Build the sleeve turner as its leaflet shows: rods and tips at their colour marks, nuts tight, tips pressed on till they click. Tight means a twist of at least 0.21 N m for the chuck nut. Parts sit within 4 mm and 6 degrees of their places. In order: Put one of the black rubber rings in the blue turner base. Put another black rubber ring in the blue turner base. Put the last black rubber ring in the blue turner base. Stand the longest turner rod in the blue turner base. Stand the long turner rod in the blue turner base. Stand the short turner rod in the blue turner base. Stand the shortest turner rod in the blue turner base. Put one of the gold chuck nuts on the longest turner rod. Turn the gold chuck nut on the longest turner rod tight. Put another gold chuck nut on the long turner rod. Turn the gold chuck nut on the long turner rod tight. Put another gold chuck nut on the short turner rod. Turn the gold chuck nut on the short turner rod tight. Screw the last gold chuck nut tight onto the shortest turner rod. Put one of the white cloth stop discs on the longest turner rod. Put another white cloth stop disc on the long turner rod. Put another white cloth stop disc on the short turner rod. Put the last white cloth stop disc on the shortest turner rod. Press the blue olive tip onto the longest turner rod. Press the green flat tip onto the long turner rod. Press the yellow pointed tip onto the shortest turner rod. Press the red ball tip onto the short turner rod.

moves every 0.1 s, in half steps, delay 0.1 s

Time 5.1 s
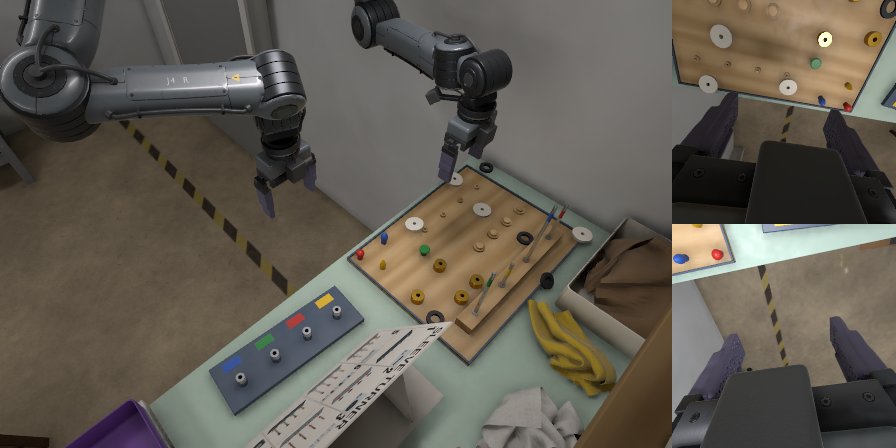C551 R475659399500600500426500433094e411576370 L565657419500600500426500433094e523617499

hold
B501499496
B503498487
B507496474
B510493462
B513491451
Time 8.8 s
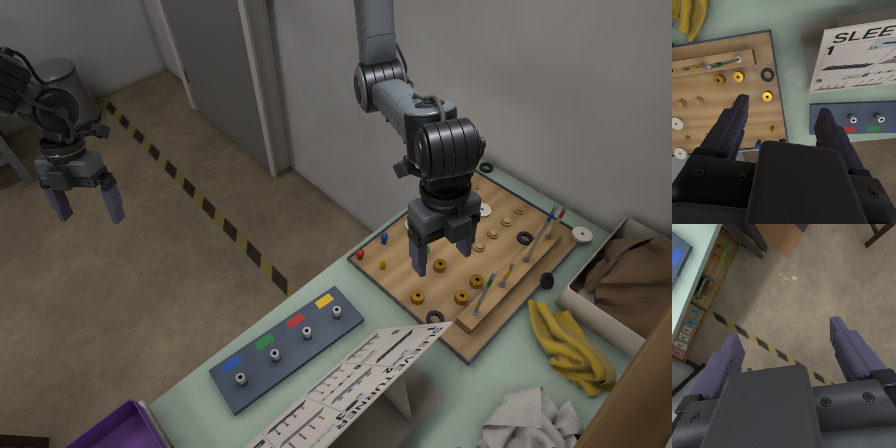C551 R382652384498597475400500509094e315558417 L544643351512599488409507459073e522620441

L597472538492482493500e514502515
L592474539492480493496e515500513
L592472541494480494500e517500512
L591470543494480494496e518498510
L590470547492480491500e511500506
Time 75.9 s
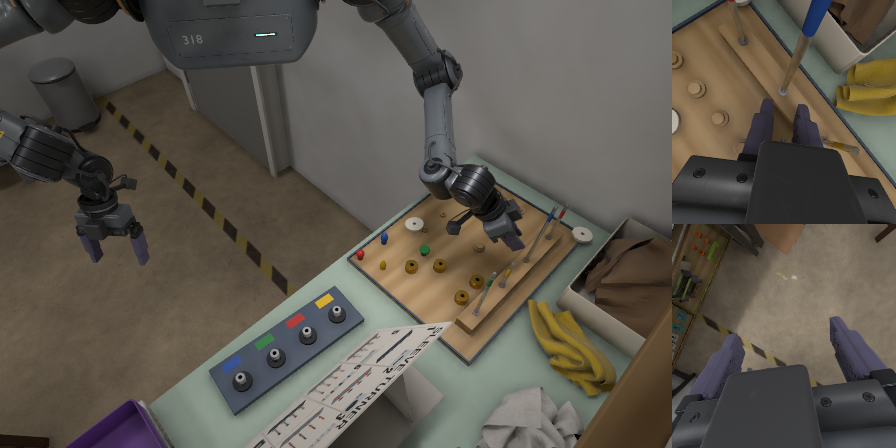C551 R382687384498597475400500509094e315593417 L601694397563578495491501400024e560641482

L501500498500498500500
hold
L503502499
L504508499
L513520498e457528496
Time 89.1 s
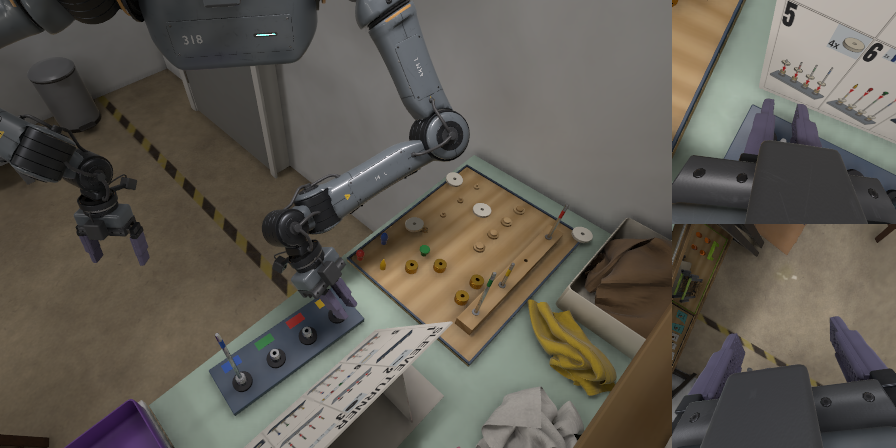C551 R382687384498597475400500509094e314593417 L506694356551578464443500418022e551637421

L601500533500484500504
L599500531501486498497
L598502528501486498500
L599504524500484500500
L602504523500484500500
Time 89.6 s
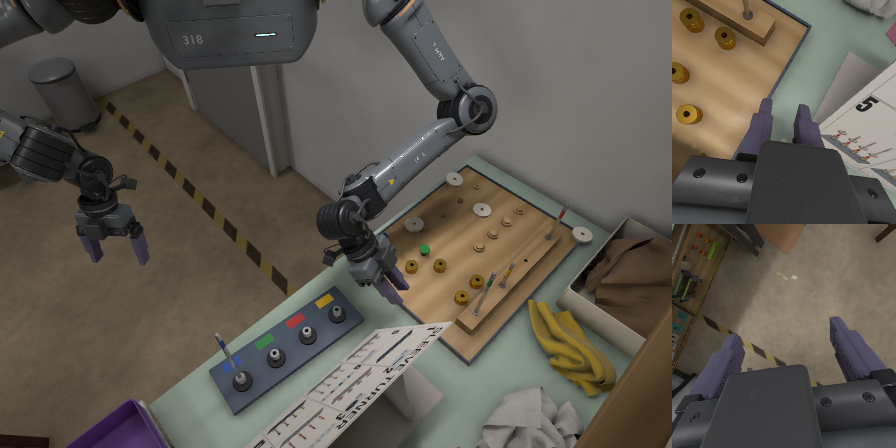C551 R382687384498597475400500509094e315593417 L531694363556578471454500411026e567633436

L599500518500484500500
L595498512500484500500
L580498501501488498500
L561500493501490498500
L538500487498492499500
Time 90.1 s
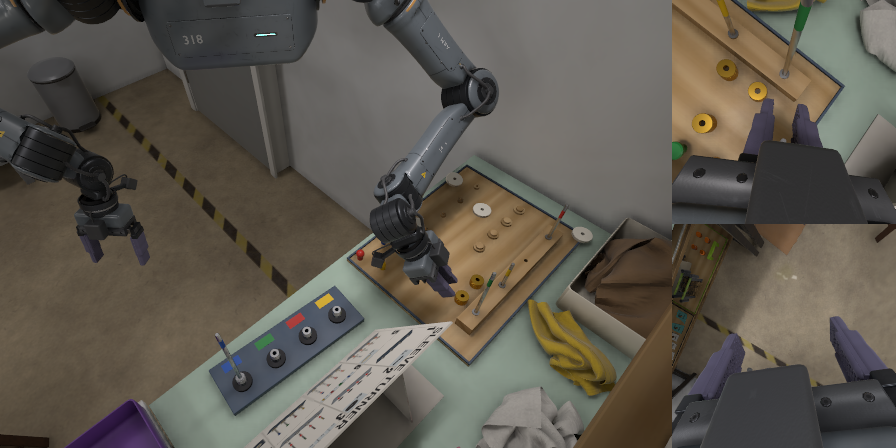C551 R382687384498597475400500509094e315593417 L558694367559578480467501406023e571634450

L520500490
L508500494
hold
hold
L501500498
L507506498
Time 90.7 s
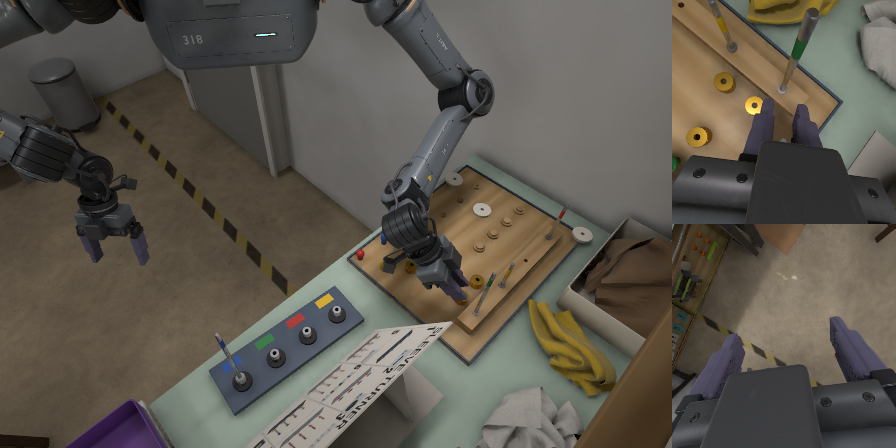C551 R382687384498597475400500509094e315593417 L563694365560578481470500405023e570635451

L513514498
L522528497
L532538492
L537544491
L537544491501500498500
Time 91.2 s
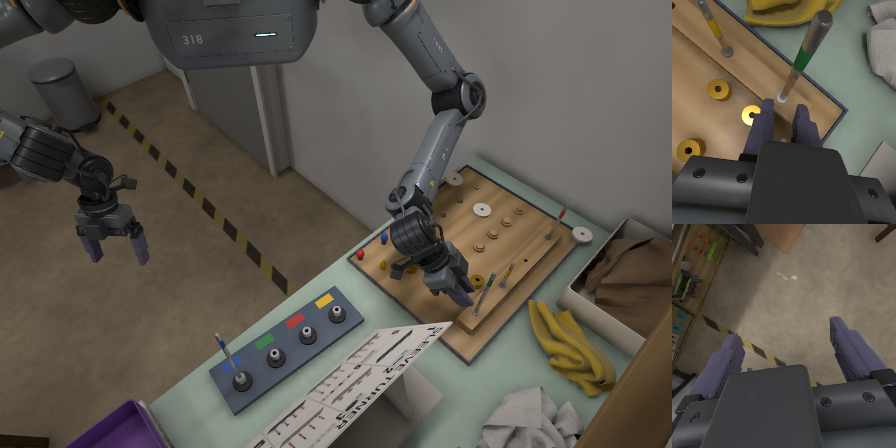C551 R382687384498597475400500509094e315593417 L567699364560578481470500405023e566639454

L527534494
L516520495500500500500
hold
L501502498
hold
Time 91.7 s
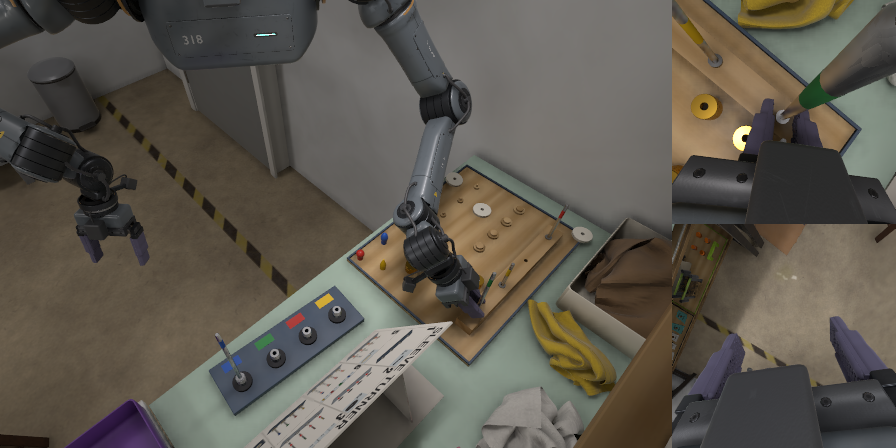C551 R382687384498597475400500509094e315593417 L574708362560578482471501404023e561643455

L500500500500500500477
hold
hold
hold
hold
hold
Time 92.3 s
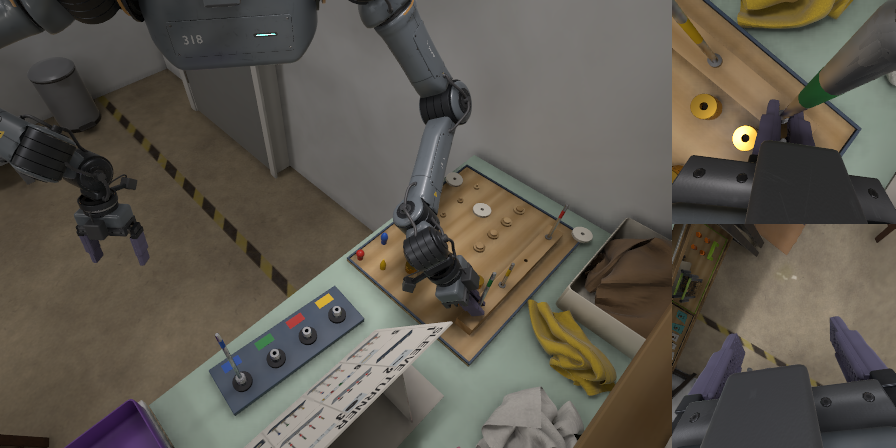C551 R382687384498597475400500509094e315593417 L574708362560578482470501404008e561643455

hold
hold
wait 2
L500490500
L501478498
L501460498
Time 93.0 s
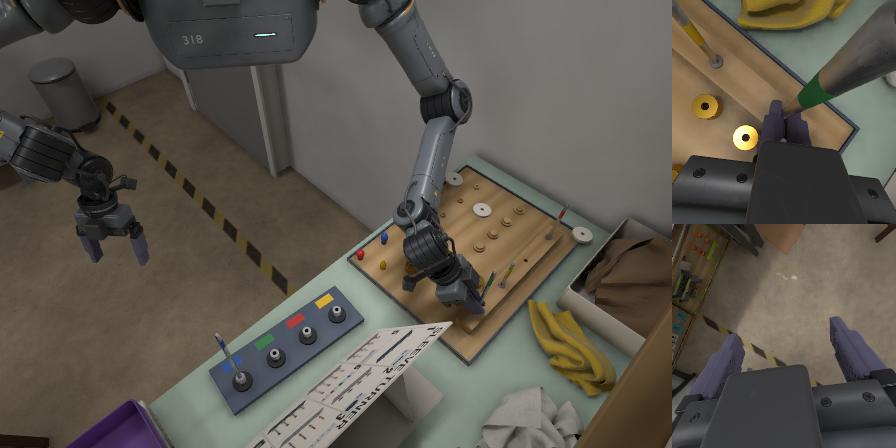C551 R382687384498597475400500509094e315593417 L574706362560578482470501404007e561643455

L499446497
L488442498500502500500
L471446499500504500500
L447458501500508500500
L426472501500512500500
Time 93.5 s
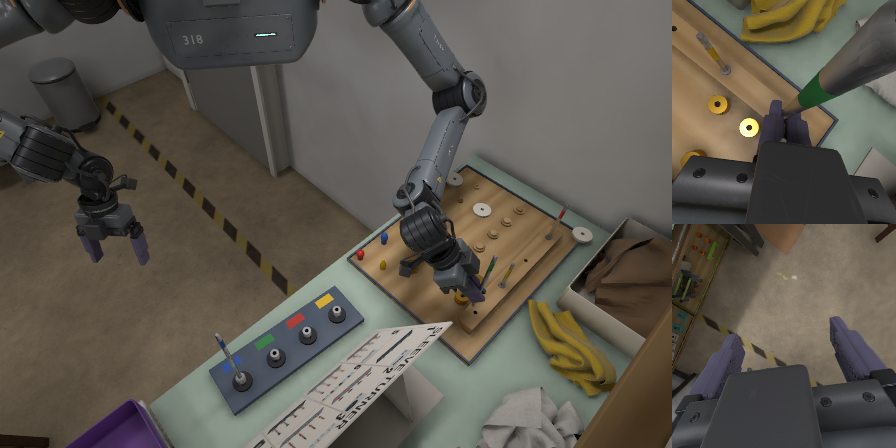C551 R382687384498597475400500509094e315593417 L570692362560578480468500405007e567638454

L411478500500514500500
L402480497500516500500
L398486490500516500500
L396492484502516501500
L394498478501518503500
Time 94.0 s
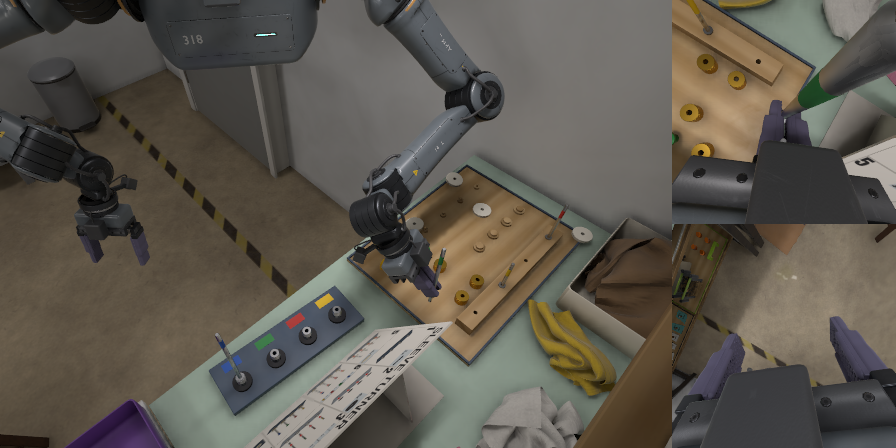C551 R382687384498597475400500509094e315593417 L544687361557577472455501411007e572631443

L395502474499518502500
L397504474500518500500
L395504474500518500500
L399506473499516502500
L402506472499516502500
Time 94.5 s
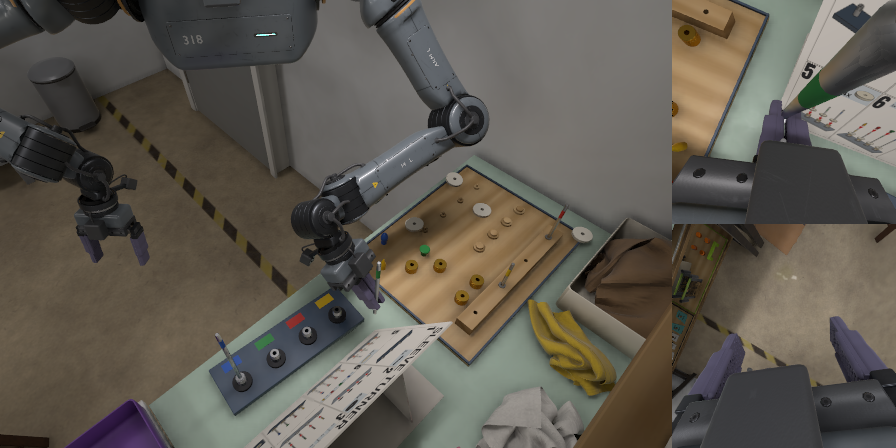C551 R382687384498597475400500509094e315593417 L515688354551577463440501420007e561634428

L403504470500518500500
L401504467500518500500
L401506467499516502500
L403508468499516502500
L404510471500518500500
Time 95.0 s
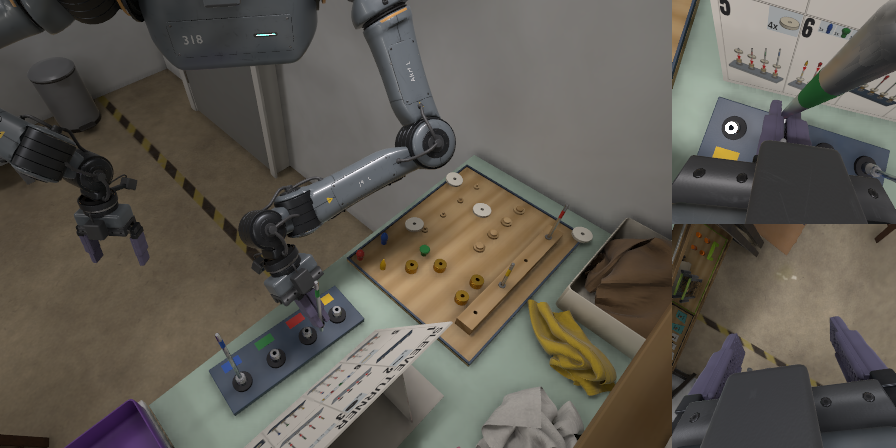C551 R382687384498597475400500509094e315593417 L488690346544578455429500430007e543638416

L409512474500516500500
L423516477499512502500
L443520481499510502500
L466520489500508500500
L485516495
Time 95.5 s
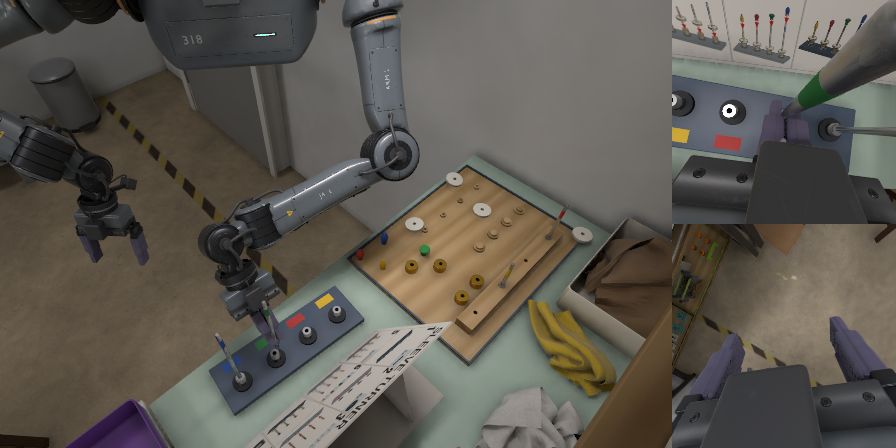C551 R382687384498597475400500509094e315593417 L467694340539578450421500439007e525639410

L497510497
hold
hold
hold
L500502500
L501506498
